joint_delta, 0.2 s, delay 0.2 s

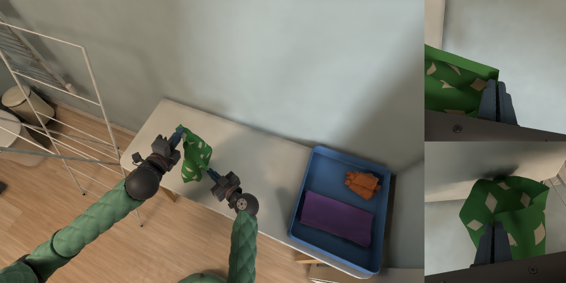R joints -3 -6 -19 99 58 -54 -69, 635 170 97, 38 89 -26, -92 39 0, 2. L joints -5 32 -17 137 -18 -57 -45, 642 261 340, 97 4 -24, 24 1 97, 2. Torso joints 933. Base. Camera 368 -44 953, 41 27 -87, 43 -90 -8

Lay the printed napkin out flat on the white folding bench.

R506505498513463494521501 L510505500497519488496502 B500500500
